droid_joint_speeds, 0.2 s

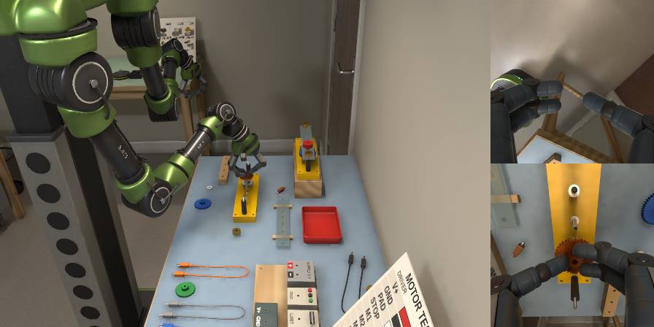R joints -60 13 99 -31 -86 -129, 377 186 92, 0 2 -100, -100 -8 0, 6, tips 0 -12 129, 12 9 132, -12 14 131. L joints 95 22 94 35 -95 127, 100 759 141, 0 0 -100, 85 53 0, 22, tips 0 20 130, 12 -19 130, -12 -19 131. Torso joints 596. Base. Camera 499 -1005 851, -9 85 -51, 100 7 -5

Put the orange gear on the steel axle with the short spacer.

[0.00, -0.01, -0.02, 0.00, 0.03, 0.02, 1.00, 0.000, 0.000, 0.000, 0.000, 0.000, 0.000, 0.000, 0.000, 0.000, 0.00, 0.00, 0.00, 0.00, 0.00, 0.00, 0.82, 0.000, 0.000, 0.000, 0.000, 0.000, 0.000, 0.000, 0.000, 0.000, 0.000, 0.000, 0.000, 0.00]
